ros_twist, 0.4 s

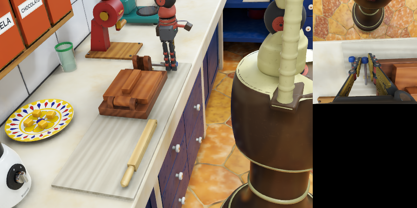R 453 25 53, 0 0 -100, -21 98 0, 22. Camera -206 1177 800, 45 -68 -58, -87 -48 -11

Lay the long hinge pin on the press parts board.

twist: {linear: {x: 0.000, y: -0.001, z: -0.014}, angular: {x: 0.00, y: 0.00, z: 0.00}}
gripper: {position: 0.000}
